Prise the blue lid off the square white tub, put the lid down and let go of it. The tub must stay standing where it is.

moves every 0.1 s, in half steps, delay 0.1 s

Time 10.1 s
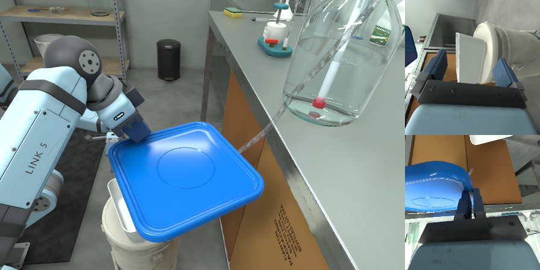C537 R475579350543587525450500587008e426590258 L431664413516521404497598520094e325635463

hold
R500500500
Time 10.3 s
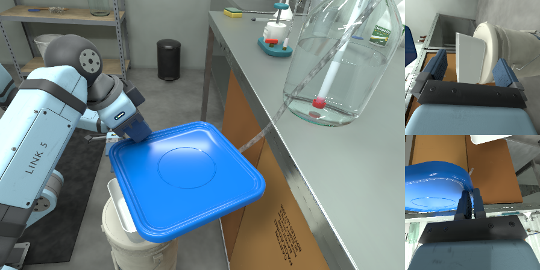C537 R475579350543587525450500587008e426589257 L431664413516521404497598520094e325635463

R512478486
R534446463
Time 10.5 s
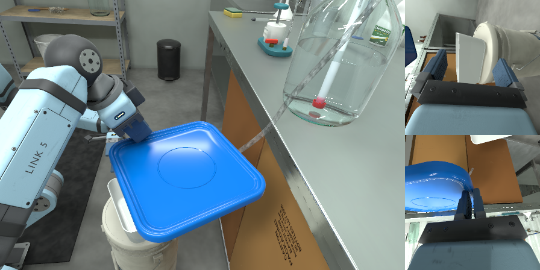C537 R475579350543587525450500587008e426589257 L431664413516521404497598520094e325635463

R553434452
R567440453
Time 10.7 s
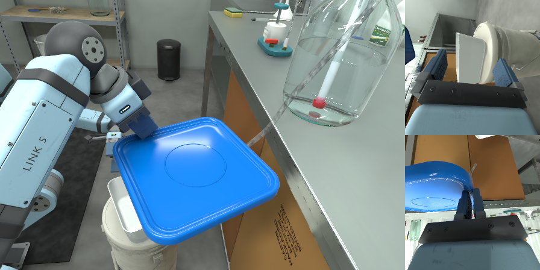C537 R480571345543587525450500587008e428586256 L431664413516521404497598520094e325635463

R581452456
R590464463
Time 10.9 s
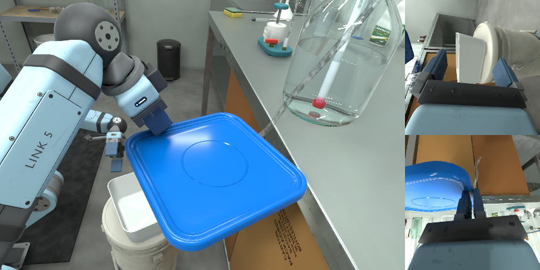C537 R488565340543587525450500587008e430581254 L431664413516521404497598520094e325635463

R595474469
R599484471
